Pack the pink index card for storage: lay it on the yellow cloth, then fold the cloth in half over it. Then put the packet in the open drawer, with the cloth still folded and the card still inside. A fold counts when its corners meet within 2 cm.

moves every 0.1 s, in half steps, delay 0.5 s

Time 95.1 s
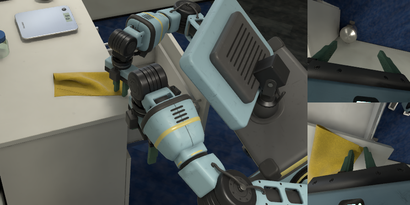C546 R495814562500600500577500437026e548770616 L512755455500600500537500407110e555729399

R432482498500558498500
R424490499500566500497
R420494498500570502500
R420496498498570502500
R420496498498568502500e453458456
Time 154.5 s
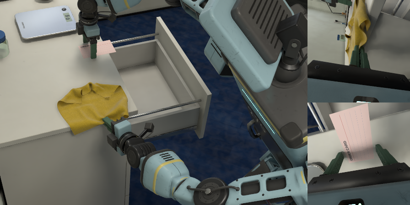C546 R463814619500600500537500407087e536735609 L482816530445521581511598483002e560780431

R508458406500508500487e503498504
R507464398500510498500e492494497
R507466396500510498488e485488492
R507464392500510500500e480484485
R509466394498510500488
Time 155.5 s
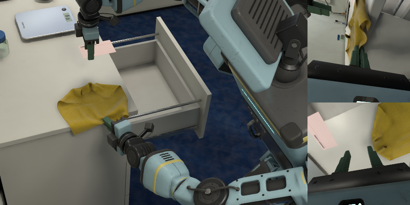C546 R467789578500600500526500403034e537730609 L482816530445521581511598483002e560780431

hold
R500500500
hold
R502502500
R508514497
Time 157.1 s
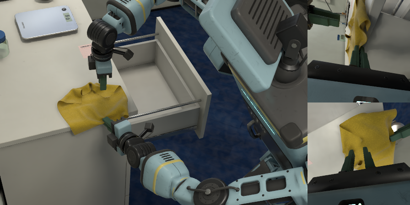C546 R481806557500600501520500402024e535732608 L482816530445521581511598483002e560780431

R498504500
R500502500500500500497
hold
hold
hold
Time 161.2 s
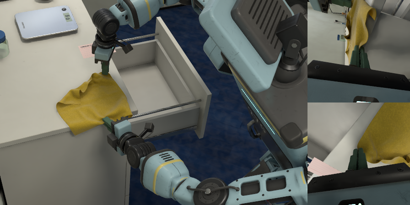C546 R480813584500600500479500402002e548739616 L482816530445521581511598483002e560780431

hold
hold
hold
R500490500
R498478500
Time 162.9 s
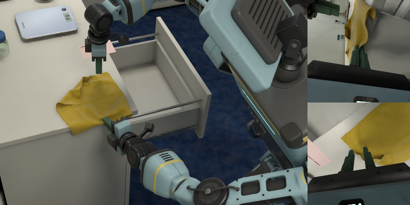C546 R473801572501600500523500403025e537732610 L482816530445521581511598483002e560779431

R470504446500430502497
R476510451500438500500
R482512468500458500497
R490512483500478502500
R497508496
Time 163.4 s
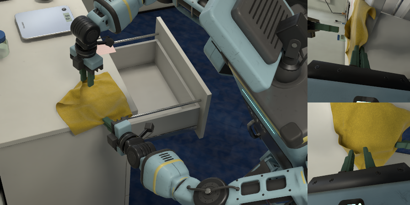C546 R465802556501600500580500440025e524728598 L482816530445521581511598483002e560779431

R500502498500498500500
R500500500
hold
hold
hold
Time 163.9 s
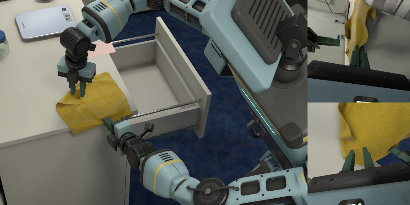C546 R460804547500600500597500477022e519728591 L482816530445521581511598483002e560779431

R498520500500510500500
R498540500500518500500
R498548498500514500500
R498540500
R500528500
R500516500
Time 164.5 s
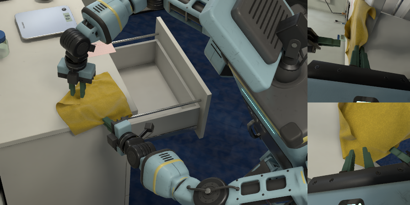C546 R460805547500600500597500476022e518728591 L482816530445521581511598483002e560779431

hold
R500502500
hold
hold
R498502502500500500490
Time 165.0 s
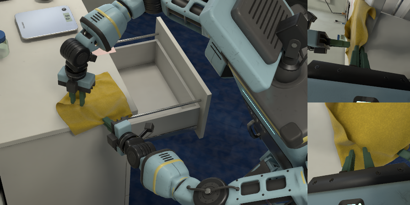C546 R459815547500600500595500468022e517731589 L482816530445521581511598483002e560779431

R494502503500500500490
R492502503500500500492
R492502503500500500494
R492502503
R492500503500500500495
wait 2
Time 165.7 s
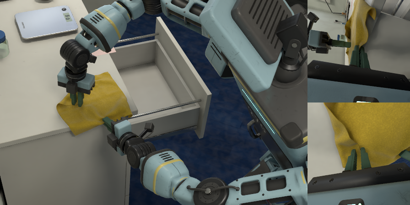C546 R459815547500600500595500468011e516731589 L482816530445521581511598483002e560779431

R496492501
R491480505
R485468510
R478462515500498500500
R464468518
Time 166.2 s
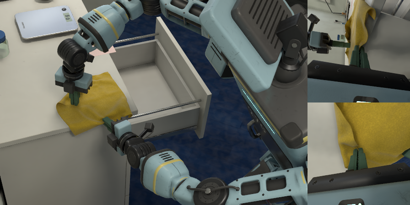C546 R457815548500600500595500468002e516731588 L482816530445521581511598483002e560779431

R453478522500496500500
R449494524500494500500
R451506524500494500500
R453518522500496500500
R455522521500496500500
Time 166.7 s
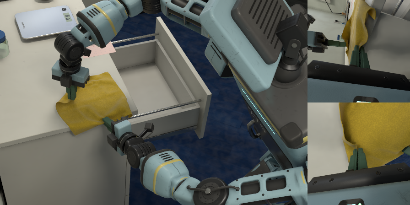C546 R453808551500600500595500469002e515729587 L482816530445521581511598483002e560779431

R464520518
R476516513502496502500
R487508506
hold
hold
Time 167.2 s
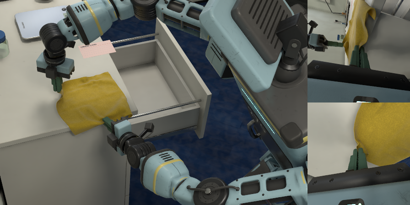C546 R441808556501600500596499473002e511732579 L482816530445521581511598483002e560779431

hold
hold
R495506505 L500500500500500500516
R491512507 L500500500500500500534
R491514507
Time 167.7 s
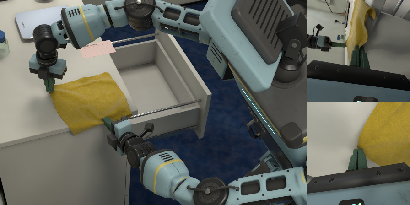C546 R435812559500600500597500476002e508736573 L482816530445521581511598483002e560779431

R491512507500500500523 L500500498
R493508505 L510496487
R498502502500500500524 L519494474
R500490500 L527490459
R504476502500498500513 L532482450
R519466508500488500500 L542472439
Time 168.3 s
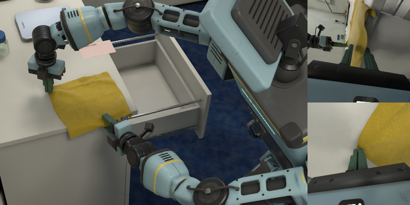C546 R433814560500600500597500476002e507738570 L482816530445521581511598483036e560780431

R536462515500476500521 L547462431
R562474522500458500500 L552458426
R582492524500442500527 L552456426
R591506527500434500500e567500597 L552456426
R589512527500434500516 L549456428
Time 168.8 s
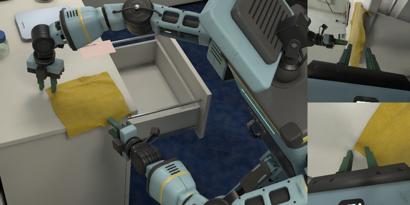C546 R433812561500600500597500476039e507737571 L488813522444521580512598482036e565787419

R574512523500446498500 L544464439
R553508515500462498500 L534472452
R527504507500480498500 L519486474
L505494493
R500500500
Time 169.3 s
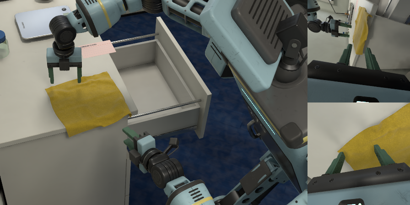C546 R450807566499600500598501518080e519731593 L501802503444521580511598482036e578794397

hold
R500502500
R500512500
R500524500
R500530500
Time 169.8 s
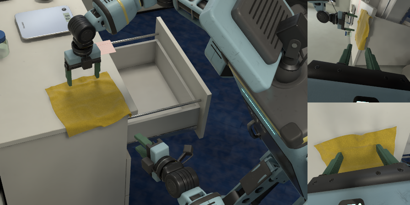C546 R462809570500600500588500547090e528732603 L509796492444521580511598482036e584793386

R500530502
R497522508
R492512517500502500500e495496495
R486508531500504500500e500492498
R480508544500506502500
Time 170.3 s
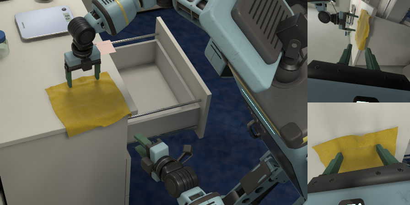C546 R462812570500600500589500546090e527733602 L509796492445521581511598482036e584793386

R480508550500506502500
R480510550500506500500
R480510550500506500500
R480508550500506502500
R483508542
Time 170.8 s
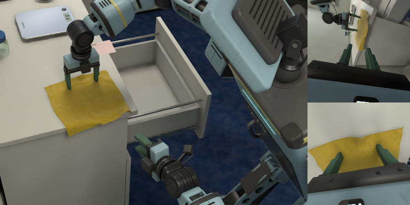C546 R461815573501600500589499545090e526733601 L509796492445521581511598483036e584793386

R486508531500502502500
R492508517
hold
hold
hold
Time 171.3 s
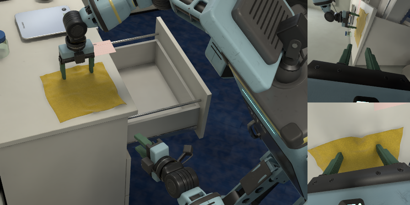C546 R455815585501600500592500540090e525733600 L509796492445521581511598483036e584793386

R500494504500502502500
R503478506500506502500
R514462518498526502500 L500500500
R528456532498548500500
R541468545496566500500
R546484554496576501500
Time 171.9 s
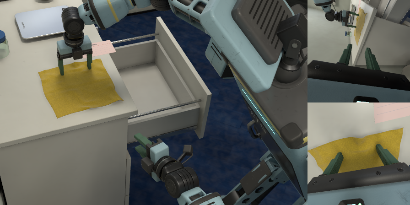C546 R453815589501600500592499539090e525734599 L509796492445521581511598483036e584793386

R549498562496578501500
R549504562496580501500
R549506562496580501500
R549508562496580501500
R549508562494580501500
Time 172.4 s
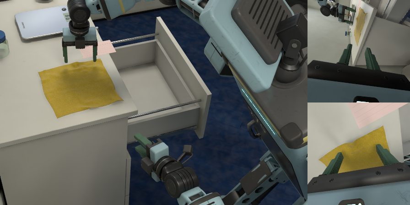C546 R460807597499600498600501500090e536733609 L509796492445521581511598483036e584793386

R549506560496578501503e560526524
R542506554498566502500e552520517
R531506542498550502500e539516511
R515504522498528502500e517508506
R505500507500510500500
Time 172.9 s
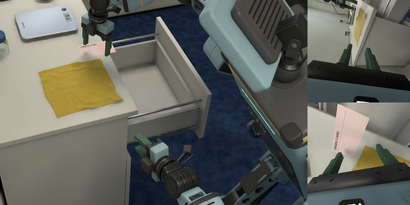C546 R473808614495600496573501432090e553741619 L509796492445521581511598483036e584793386

R500500500
hold
R500500500
hold
R500504500
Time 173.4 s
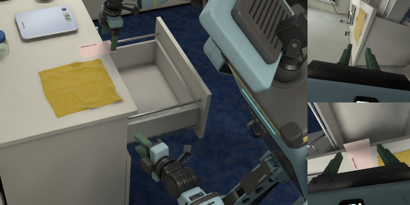C546 R481809625492600497535500406093e562745621 L509796492445521581511598482036e584794386

R502514502500498500500
R501524504500496500500
R500532504
R500532502500498500500
R500522500
R500512500
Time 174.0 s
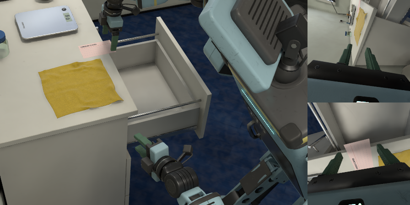C546 R481810625492600497535500406093e562745621 L509796492445521581511598483036e584794386

hold
hold
R500500500500500500480
hold
hold
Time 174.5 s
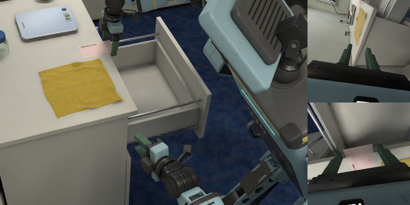C546 R481816625492600497537500407093e560745621 L509796492445521581511598483036e584794386

hold
hold
hold
R500490500
R500478500
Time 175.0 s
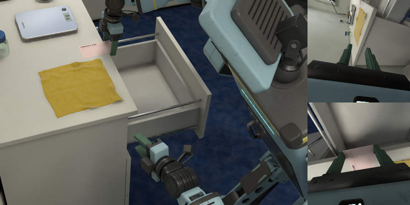C546 R481817625492600497537500407076e560745621 L509796492445521581511598483036e584794386

R501464490
R499458476
R499466445500498498500
R498480417
R496488399
R497492391500498500500
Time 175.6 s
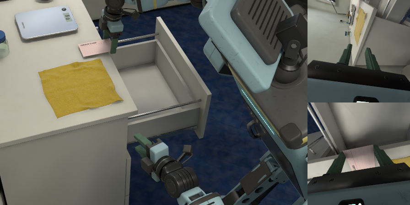C546 R481814625492600497537500407075e561745621 L509796492445521581511598483036e584794386

R498492389
R498492389498498498500
R498492389498498498500
R497494391
R496498399500498500500
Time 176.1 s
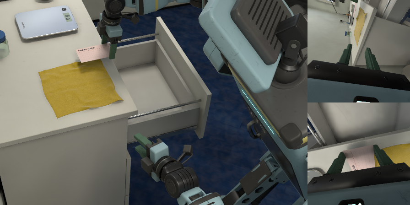C546 R481807603492600497539501408075e560744621 L509796492445521581511598483036e584794386

R499502413
R499506443
R499510474
hold
R500504500
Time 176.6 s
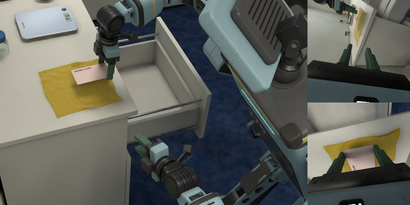C546 R481805576493600497540500408075e551740618 L509796492445521581511598483036e584794386

hold
hold
R500514500
R500528500
R500534500
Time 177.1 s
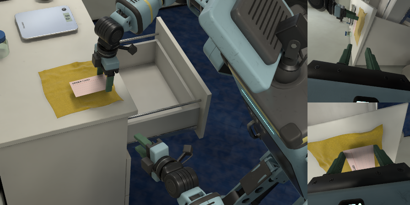C546 R480807566493600497540500408075e543736614 L509796492445521581511598483036e584794386

R498528500
R500522500
R500516500500500500511
hold
R498502500
hold
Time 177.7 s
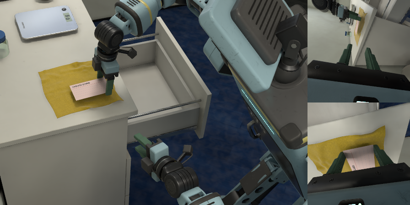C546 R480812566493600497540500408075e542736613 L509796492445521581511598482036e584794386

hold
hold
hold
hold
hold
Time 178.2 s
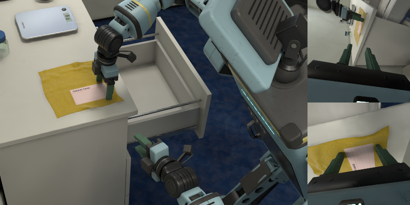C546 R480815566494600497540500408086e541736612 L509796492445521581511598483036e584794386

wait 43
R500502502
R497504506500498500500
R492506515500496500500
R487508527500494500500
R484508534500494500500
R484508534500494500500
R486508529500494500500
R491508521
R497508512
hold
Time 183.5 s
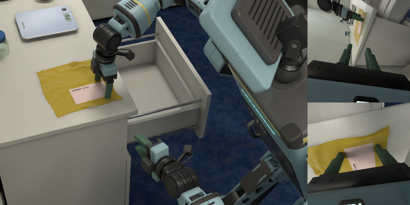C546 R478815569493600496543500410086e541736613 L509796492445521581511598483036e584794386

hold
R501488504
R499470508502502498490
R488458529500514498484
R479460554500528498471
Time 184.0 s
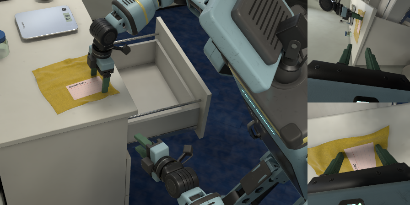C546 R475815574493600496546500411086e542736613 L509796492445521581511598483036e584794386

R474472577500540496500
R473488589500550496481
R474502594501556494500
R476510594501558494486
R479516590501556494500
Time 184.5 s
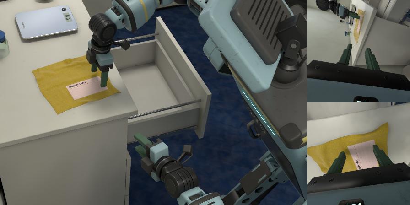C546 R474809578494600497540499408063e544736614 L509796492445521581511598483036e584794386

R480520580500550496500
R488528551500530498500e479504487 Le502500500
R496534520502512500500e487510492
R500530502502502500500
R498520498
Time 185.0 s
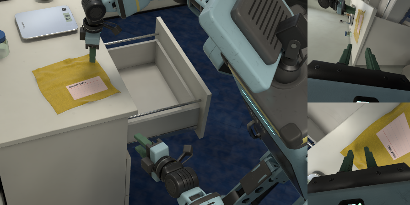C546 R467808602499600499492499400024e541735613 L509796492445521581511598483036e584794386

hold
hold
hold
R500504498500500500490
R499502494500500500490
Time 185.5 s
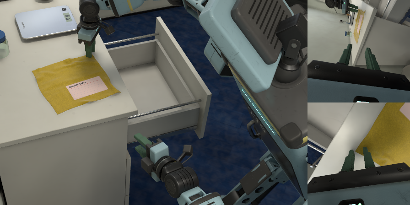C546 R465815611500600500473500404024e538736610 L509796492445521581511598482036e584794386

R497502490500500500490
R497504492500500500493
R497502492500500500494
R499502492500500500495
hold
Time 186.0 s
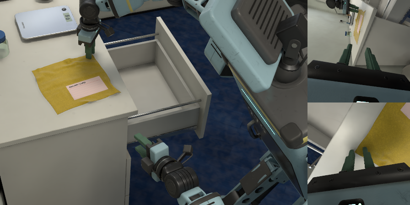C546 R465815611500600500473500404014e537736610 L509796492445521581511598483036e584794386

R500500498
R500486498
R500466496500498500500
R503442494500494500500
R507428491500488500500
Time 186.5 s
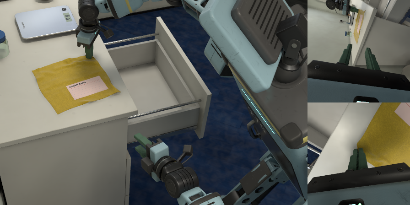C546 R464815609500600500473500404002e537736610 L509796492445521581511598483036e584794386

R510424485500482498500
R513428479500476498500
R518444470500468500500
R523458463500462500500
R525468459500460498500
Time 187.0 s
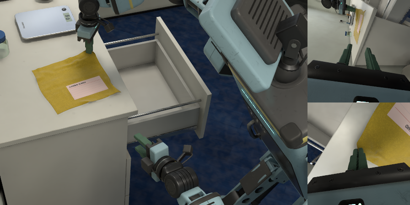C546 R464806608499600500476500403002e539735611 L509796492445521581511598483036e584794386

R526474457500460498500
R526484457500462500500
R526494457500462500500
R524500457500460500500
R524502457500460498500
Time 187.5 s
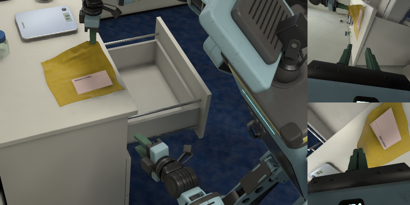C546 R470790599500600500507500400002e545735615 L509796492445521581511598483036e584793386

R523510459500462498500
R523518461500462500500
R523522461500460500500
R523524463498462500500
R520522466498466500500
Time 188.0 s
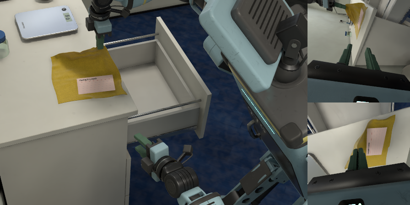C546 R476788587500600500543500410002e547736616 L509796492445521581511598483036e584793386

R515518474500474500500
R508510485500484500500
hold
hold
R500500500
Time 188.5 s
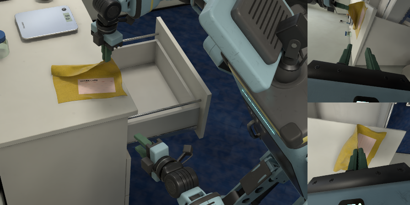C546 R482793577500600500571500429002e549738617 L509796492445521581511598483036e584794386

hold
hold
hold
hold
R505506495500498500500
R514514486500496500500
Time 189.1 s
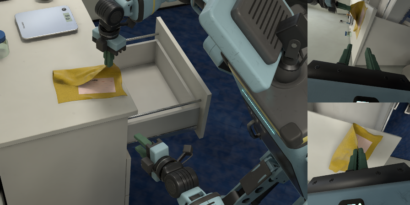C546 R484795575500600500576500435002e548738616 L509796492445521581511598483036e584794386

R525526475500494500500
R532536466500492500500
R535542462500490500500
R535544462500490500500
R532542466500490500500
R526540471500490500500
R519538480
